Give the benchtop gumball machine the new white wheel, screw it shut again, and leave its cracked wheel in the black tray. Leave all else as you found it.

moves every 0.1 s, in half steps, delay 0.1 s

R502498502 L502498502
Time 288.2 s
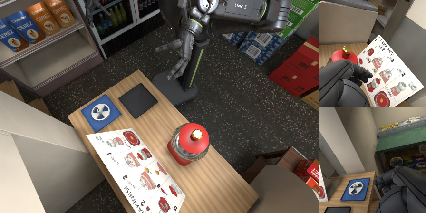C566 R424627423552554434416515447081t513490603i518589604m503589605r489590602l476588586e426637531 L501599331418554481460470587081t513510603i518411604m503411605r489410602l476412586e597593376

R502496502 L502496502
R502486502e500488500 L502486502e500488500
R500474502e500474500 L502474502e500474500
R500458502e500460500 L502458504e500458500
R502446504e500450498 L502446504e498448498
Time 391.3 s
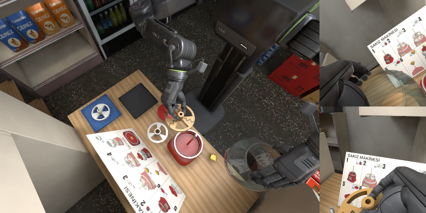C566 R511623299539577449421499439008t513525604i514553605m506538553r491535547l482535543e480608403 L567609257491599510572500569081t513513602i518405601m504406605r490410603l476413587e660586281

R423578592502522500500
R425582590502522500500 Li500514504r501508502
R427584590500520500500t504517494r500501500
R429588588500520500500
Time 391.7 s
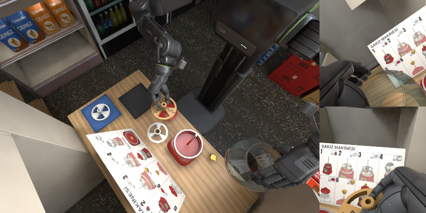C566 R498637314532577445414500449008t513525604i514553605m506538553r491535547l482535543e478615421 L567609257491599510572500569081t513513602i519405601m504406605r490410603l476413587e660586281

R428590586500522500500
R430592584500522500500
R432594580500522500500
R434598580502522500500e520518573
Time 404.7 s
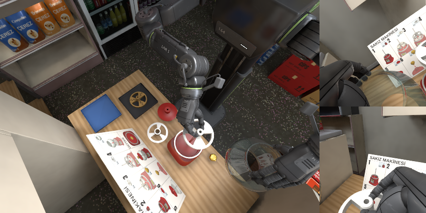C566 R528620280549574453431500427008t514524604i513552605m506538553r491535547l482535543e488604384 L567609257491599510572500569081t512514602i518406601m504407605r489411603l476413587e660586281

R494500502
R496504502
R500508504
R502512504t501516495r500501499
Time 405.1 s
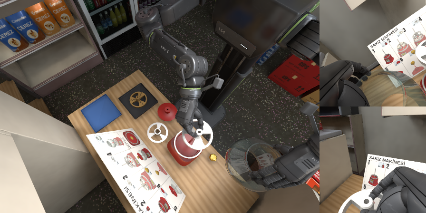C566 R528621280549574453431500427008t514524604i513552605m506538553r491535547l482535543e488604385 L567609257491599510572500569081t512514602i518406601m504407605r489411603l476413587e660586281

R500512504
R500512504
R500512504
R500512504
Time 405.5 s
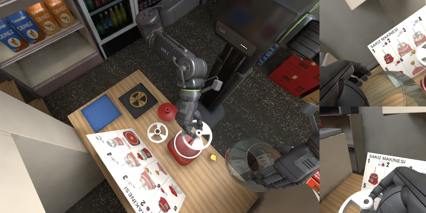C566 R528623280549574453431500427008t514524604i513552605m506538553r491536547l482535543e488606385 L567609257491599510572500569081t512514602i518406601m504407605r489411603l476413587e660586281

R500508504
hold
hold
hold
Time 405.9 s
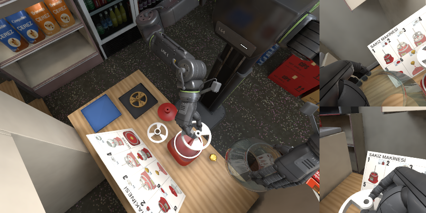C566 R528625280549574453431500427008t514524604i513552605m506538553r491536547l482535543e488607385 L567609257491599510572500569081t512514602i518406601m504407605r489411603l476413587e660586281

hold
hold
hold
R498498504
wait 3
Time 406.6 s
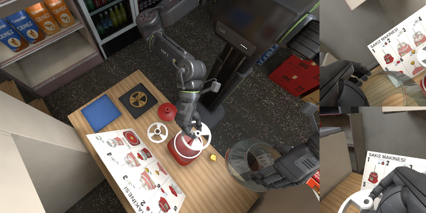C566 R527625280549574453431500427008t514524604i513552605m506538553r491536547l482535543e488607385 L567609257491599510572500569081t512514602i518406601m504407605r489411603l476413587e660586281

R500522504
R500548504
R500572504e506536508
R500584504
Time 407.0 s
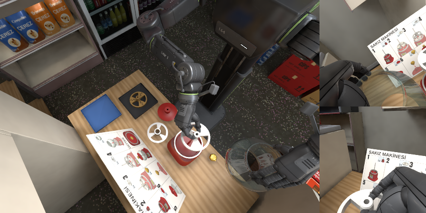C566 R528631280549574453431500427008t514524604i513552605m506538553r491536547l482535543e489611386 L567609257491599510572500569081t512514602i518406601m504407605r489411603l476413587e660586281

R500590506
R500594506
R500594504
R502594504e520548507
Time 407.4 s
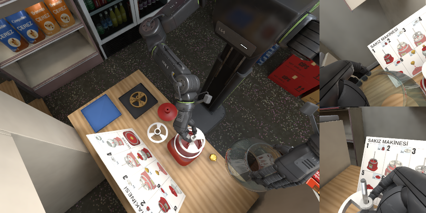C566 R527648280549574454431500427009t514524604i513552605m506538553r491536547l482535543e491620388 L567609257491599510572500569081t512514602i518406601m504407605r489411603l476413587e660586281

R502592504e520544507
R502586504e522542505
R500574504e520536503
R500558504e516528503
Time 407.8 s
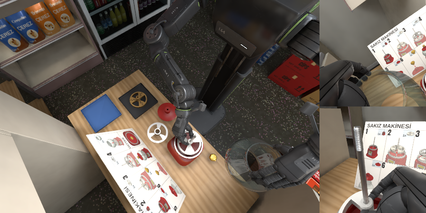C566 R528663280549574454431500427008t514524604i513552605m506538553r491536547l482535543e495627389 L567609257491599510572500569081t512514602i518406601m504407605r489411603l476413587e660586281

R500542506
R502528504
R500516504
hold
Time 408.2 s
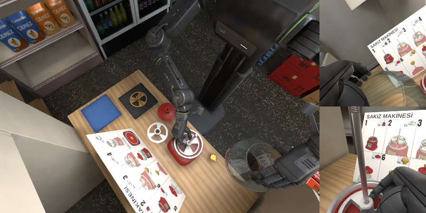C566 R528669281549574453431500427008t514524604i513552605m506538553r491536547l482535543e496630389 L567609257491599510572500569081t512514602i518406601m504407605r489411603l476413587e660587281

Lt499483503m499515502
hold
hold
R500498504500500498500t500509498i501492498
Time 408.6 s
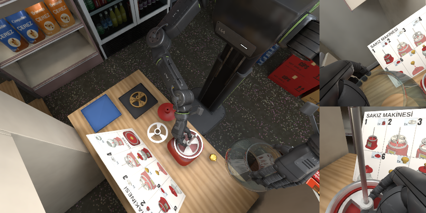C566 R528669281549574453431500427008t513524604i513552605m506538553r491536547l482535543e497630389 L567609257491599510572500569081t514514602i518406601m503407605r489411603l476413587e660587281

R500498504500502498500t499500500i500499500
Rt500499500i500501500
R498496504500500500500t500499500i500501500
R491484513t500498500i500502500
R477470525t500498500i500503500 Lt496483503m501515502
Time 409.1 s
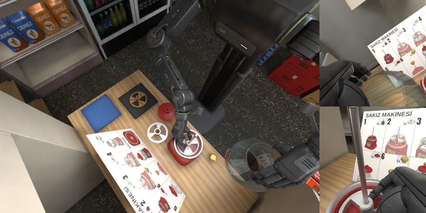C566 R527669281549574453431500428012t513522604i513554606m506538553r491536547l482535543e496630390 L567609257491599510572500569081t514514602i518406601m503407605r489411603l476413587e660587281

R458452542t500492500i500510500m500499503r500499503l500499503
R443446555t500487500i500514500m500499506e449462553
R429466566500504500500t500486500i500516500m500498506r500498506l501498505e451470565
R418496570502510502500m500500505r500499503e460482572
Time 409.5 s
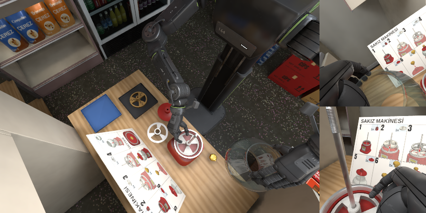C566 R520662287549574453431500428026t513513605i513565606m506537557r491535549l481534545e489625398 L567609257491599510572500569081t514514602i518406601m504407605r489411603l476413587e660586281

R414526571502514502500m500500504l500500503e472500574
R413544569502516502500r500500502l500500501e482508571
R413554569504516504500l500500502
R413558567504516504500
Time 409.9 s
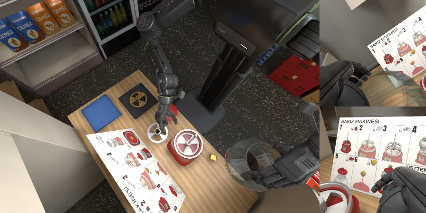C566 R505666299544575450425500434037t513506604i513573606m506536562r491534553l482533548e485626411 L567609257491599510572500569081t513514602i518406601m504407605r489411603l476413587e660586281

R415560567504516504500r500500502
R421562560502516502500
R440566539502514502500
R463568518502510502500 Lt495483503
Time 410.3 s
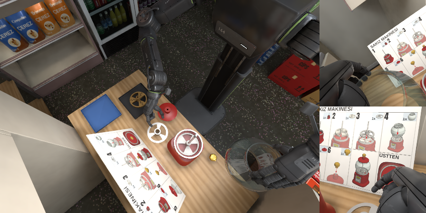C566 R490677309538576448419500441037t513505604i513573606m506536562r491534555l482533550e485629420 L567609257491599510572500569081t513514602i518406601m504407605r489411603l476413587e660586281

R488558499502506502500e517524483
R501544490
R505524490
hold
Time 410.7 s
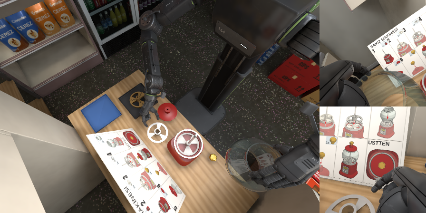C566 R488687309536577448417500444037t513505604i513573606m506536562r491534555l482533550e488633418 L567609257491599510572500569081t512514602i518406601m504407605r489411603l476413587e660586281

hold
hold
hold
hold
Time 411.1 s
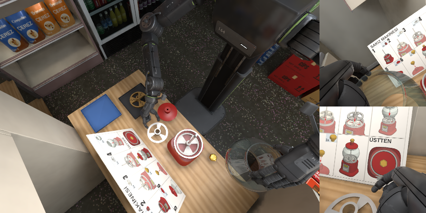C566 R488688308535577448417500444037t513505604i513573606m506536562r491534555l482533550e488633417 L567609257491599510572500569081t512514602i518406601m504407605r489411603l476413587e660586281

hold
hold
R502498502
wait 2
R508512492t500504500i500496500 Lt498483503
R515528481t500505500
R523540473t500502500i500499500
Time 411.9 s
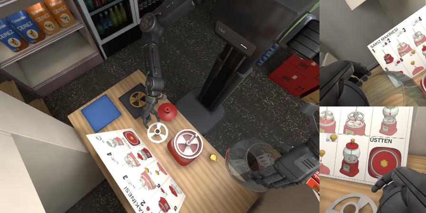C566 R489689307536577448417500444034t513507604i513571606m506536562r491534555l482533550e489635415 L567609257491599510572500569081t512514602i518406601m504407605r489411603l476413587e660586281

R526542469t500502500i500498500
R522538471t500509499i500491499m500500499r500500499l501500499
R519532477t500503500i500497500m499500500r500500501l501500500
R511520487t500499500i500501500m500500501
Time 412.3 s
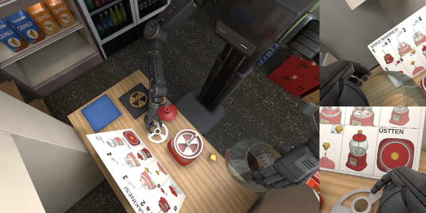C566 R493696302536577448417500444026t513513604i513565605m506536562r491534555l482533550e494639409 L567609257491599510572500569081t512514602i518406601m504407605r489411603l476413587e660586281

Rr500500501l500500501
hold
hold
hold
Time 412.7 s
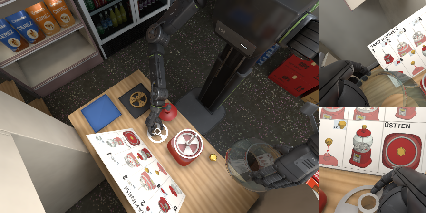C566 R494698300536577448417500444030t513510604i513569605m506536563r492534556l482533550e495640408 L567609257491599510572500569081t512514602i518406601m504407605r489411603l476413587e660586281

Rt500506500i500495500
hold
hold
Rt500504500i500495500
Rt500504500i500495500
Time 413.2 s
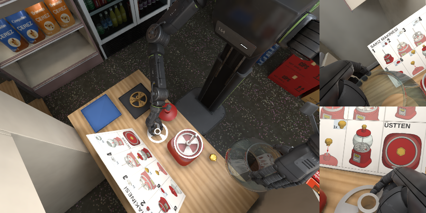C566 R494698300535577448417500444022t513515604i513564605m506536563r492534556l482533550e496640408 L567609257491599510572500569081t512514602i518406601m504407605r489411603l476413587e660586281

Ri500495500
Rt500499500i500495500
Rt500501500i500498500
Rt500508499i500492498m500500499r500500499l500500499
Rt501517497i502485496m500500497r500500497l500500498
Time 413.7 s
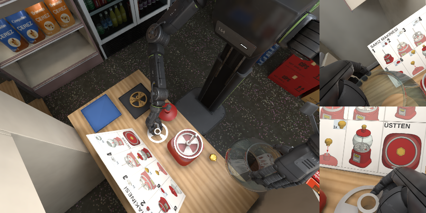C566 R494698300535577448417500444018t513517605i513559605m506536562r492534555l482533550e495640408 L567609257491599510572500569081t512514602i518406601m504407605r489411603l476413587e660586281

Rt501521495i502481494l501500498
Rm500500497l501500498
R500496504t501521494i502480494m500500497r500500498l501500498
R500492504r500500498
R500486502m500500497r500500498l500500498
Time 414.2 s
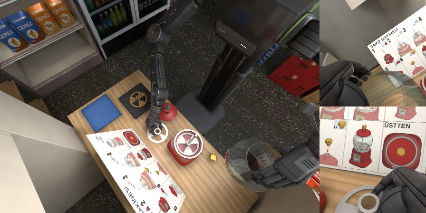C566 R494698300535577448417500444016t512518605i512558605m506536559r492534553l483533548e495640408 L567609257491599510572500569081t512514602i518406601m504407605r489411603l476413587e660586281

R500476502t502520494r500500498l500500498
R502462502e482482503
R502444504m500500497r500500498l500500498e476474505
R500420504e468462508
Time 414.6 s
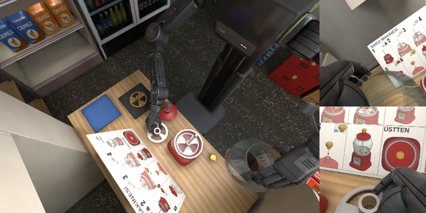C566 R494695300535577448417500444016t512519604i512559605m506536556r492534550l482533545e494639409 L567609257491599510572500569081t512514602i518406601m504407605r489411603l476413587e660586281

R500394504500498500500e460448508
R500374502500496500500m500501499r500501499l500501499e454436508
R500362502500492500500e454428506
R502358502500490500500e456422502
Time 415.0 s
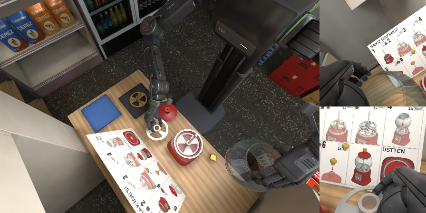C566 R494676300536578448418500443016t512519604i512559605m506537553r492534549l482534544e486628411 L567609257491599510572500569081t512514602i518406601m504407605r489411603l476413587e660587281

R506356500500488500500e462420498
R514356495500488500500i504479493r500501499l500501499e468422492
R524358491500488500500e475422481
R537364482500488500500
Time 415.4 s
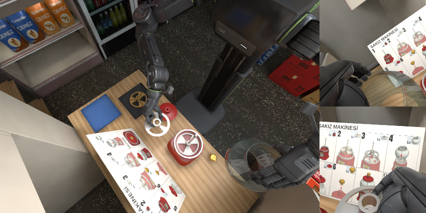C566 R495652300539578450421500438016t512519604i513559605m506537553r492535548l482535543e480615410 L567609257491599510572500569081t512514602i518406601m504407605r489411603l476413587e660587281

R555372471500488498500
R572386462500488498500t503520495r499501499 Lt499483503m499515502
R586398453498488500500
R597416447498488500500e526456415
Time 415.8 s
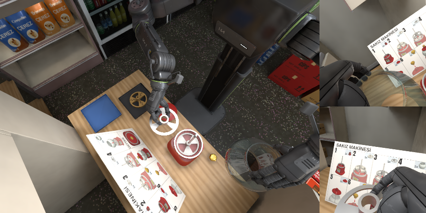C566 R505631294542578453426500433017t512519604i514558605m506537553r492536547l482535543e480605401 L567609257491599510572500569081t513514602i518406601m504407605r489411603l476413587e660587281

R605430442498488500500e533456410
R601458445500490500500e541472412
R590494453500492500500e540496430
R564532469e534520452
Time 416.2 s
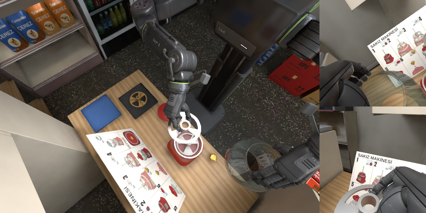C566 R522621284545578456430500428017t512519604i514558605m506537553r491536547l482535543e486600386 L567609257491599510572500569081t514514602i518406601m503407605r489411603l476413587e660586281

R535564484e525540475
R514584497t504520494e514550497 Lt496483503m501515502
R502592504e512554503
R500596506e512554505
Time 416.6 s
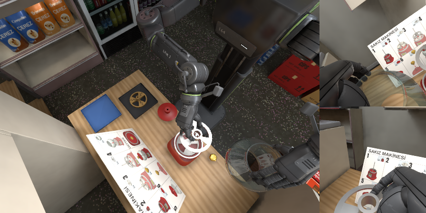C566 R528632280546578457431500428017t512519604i514558605m506537553r491536547l482535543e489608384 L567609257491599510572500569081t514514602i518406601m504407605r489411603l476413587e660586281

R500596504e514556507
R500596504e516552505
R500592504e518550505
R500582504e516544505
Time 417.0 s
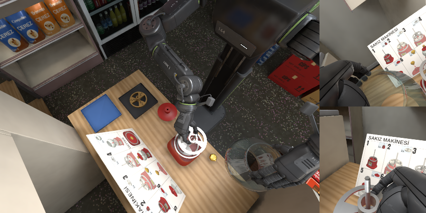C566 R528649280546577457431500427017t513519604i514558605m506537553r491536547l482535543e492617385 L567609257491599510572500569081t513514602i518406601m504407605r489411603l476413587e660586281

R500566504e516536503
R500546506e512526501
R500524506
R502508504
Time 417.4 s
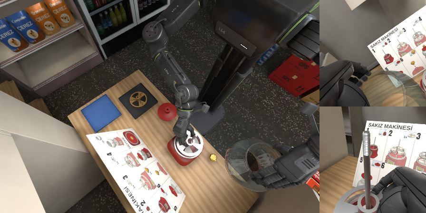C566 R528660280546577457431500427017t513519604i514558605m506537553r491536547l482535543e494622386 L567609257491599510572500569081t513514602i518406601m504407605r489411603l476413587e660586281

hold
Lt495483503
hold
hold
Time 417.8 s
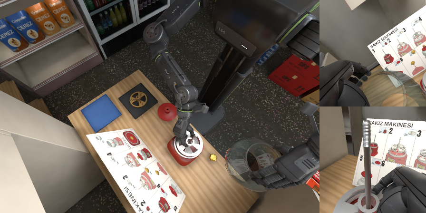C566 R528661280546577456431500428017t513519604i514558605m506537553r491536547l482535543e494622386 L567609257491599510572500569081t513514602i518406601m504407605r489411603l476413587e660586281

R500500504502500504500
R500504504504500508500
R500508504
R502510504
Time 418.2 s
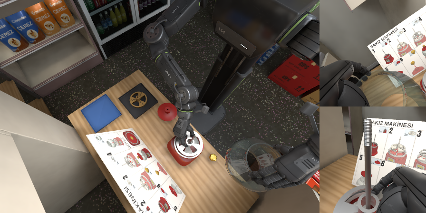C566 R528662280544579458431499428017t513519604i514558605m506537553r491536547l482535543e494622385 L567609257491599510572500569081t512514602i518406601m504407605r489411603l476413587e660586281

R500512504502500502500
R500512504
R500512504
R500512504
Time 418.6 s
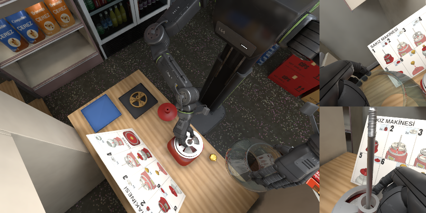C566 R528664280543580459431499427017t513519604i514558605m506537553r491536547l482535543e495623385 L567609257491599510572500569081t512514602i518406601m504407605r489411603l476413587e660586281

R500510504
R500510504
R500510504
R500512504 Lt498483503
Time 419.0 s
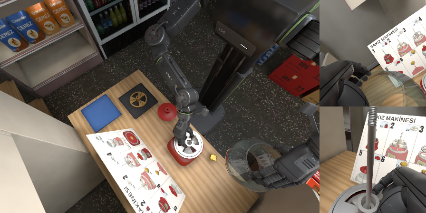C566 R528666280543580459431500427017t513519604i514558605m506537553r491536547l482535543e496624385 L567609257491599510572500569081t512514602i518406601m504407605r489411603l476413587e660586281

R500512504
R500510504
R500506504
hold
